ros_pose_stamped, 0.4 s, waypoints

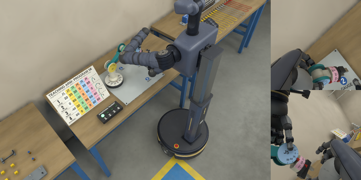R 517 6 995, 99 -7 -15, 2 -86 50, 46, tips 15 5 124, 15 89 125, 6 43 74, -10 41 66, -21 39 60. L 572 36 1068, 0 12 -99, -100 -2 0, 23, tips 13 -21 124, 14 -73 125, 6 -45 62, -10 -43 56, -22 -42 51. Base. Camera -571 951 2232, 52 -38 -77, -67 -74 -9
right_pose: {position: {x: 0.5172, y: 0.0065, z: 0.9945}, orientation: {x: 0.738, y: 0.175, z: 0.622, w: 0.194}}
right_gripper: {position: 0.0464}
right_thumb: {thumb_x: 0.0146, thumb_y: 0.0047, thumb_z: 0.1243}
right_index: {index_x: 0.0152, index_y: 0.0888, index_z: 0.1253}
right_middle: {middle_x: 0.0062, middle_y: 0.0435, middle_z: 0.0742}
right_ring: {ring_x: -0.0099, ring_y: 0.0405, ring_z: 0.0664}
right_little: {little_x: -0.0214, little_y: 0.0387, little_z: 0.0599}
left_pose: {position: {x: 0.5721, y: 0.0357, z: 1.0677}, orientation: {x: -0.715, y: 0.697, z: 0.042, w: 0.040}}
left_gripper: {position: 0.0232}
left_thumb: {thumb_x: 0.0126, thumb_y: -0.0207, thumb_z: 0.1240}
left_index: {index_x: 0.0140, index_y: -0.0730, index_z: 0.1250}
left_middle: {middle_x: 0.0063, middle_y: -0.0448, middle_z: 0.0625}
left_ring: {ring_x: -0.0104, ring_y: -0.0429, ring_z: 0.0556}
left_little: {little_x: -0.0220, little_y: -0.0417, little_z: 0.0506}
base: {forward: 0.0000, left: 0.0000, turn_left: 0.000}

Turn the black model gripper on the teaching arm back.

right_pose: {position: {x: 0.5212, y: 0.0040, z: 0.9936}, orientation: {x: 0.740, y: 0.168, z: 0.622, w: 0.192}}
right_gripper: {position: 0.0463}
right_thumb: {thumb_x: 0.0146, thumb_y: 0.0050, thumb_z: 0.1243}
right_index: {index_x: 0.0152, index_y: 0.0886, index_z: 0.1253}
right_middle: {middle_x: 0.0062, middle_y: 0.0432, middle_z: 0.0740}
right_ring: {ring_x: -0.0099, ring_y: 0.0406, ring_z: 0.0665}
right_little: {little_x: -0.0212, little_y: 0.0386, little_z: 0.0599}
left_pose: {position: {x: 0.5714, y: 0.0314, z: 1.0677}, orientation: {x: -0.714, y: 0.697, z: 0.042, w: 0.040}}
left_gripper: {position: 0.0079}
left_thumb: {thumb_x: 0.0213, thumb_y: -0.0547, thumb_z: 0.1129}
left_index: {index_x: 0.0202, index_y: -0.0388, index_z: 0.1131}
left_middle: {middle_x: 0.0063, middle_y: -0.0448, middle_z: 0.0624}
left_ring: {ring_x: -0.0101, ring_y: -0.0423, ring_z: 0.0558}
left_little: {little_x: -0.0216, little_y: -0.0417, little_z: 0.0505}
